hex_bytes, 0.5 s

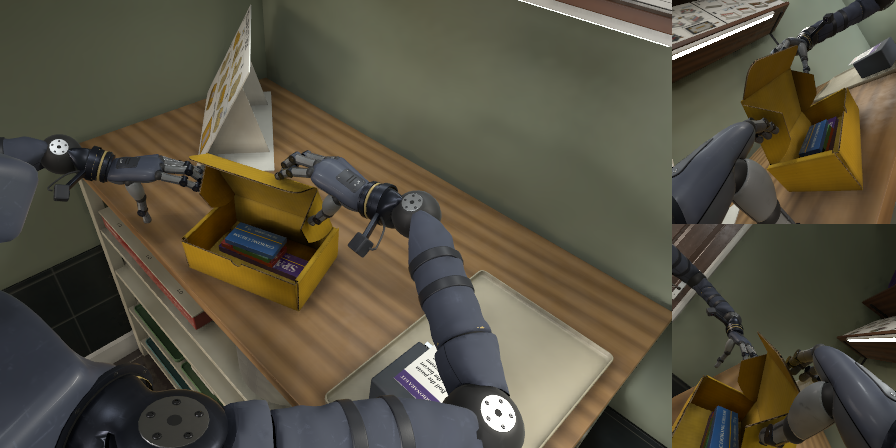R -47 563 712, -58 70 42, -56 -72 41, 81, tips 15 1 126, 21 96 126, 4 98 125, -13 93 122, -27 95 107. L -296 664 806, 53 85 2, -85 53 -4, 96, tips 15 24 116, 21 -118 117, 4 -119 118, -12 -119 114, -28 -114 95. Base. Camera 1653, 2 66 75, 100 -3 0

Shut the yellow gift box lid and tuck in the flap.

8737858618708487C038D7F881F7FD80C7E98098017E38008017DC7FF8017F37FD867873833800800800000800800800800800800800800800800800800800800800800800800
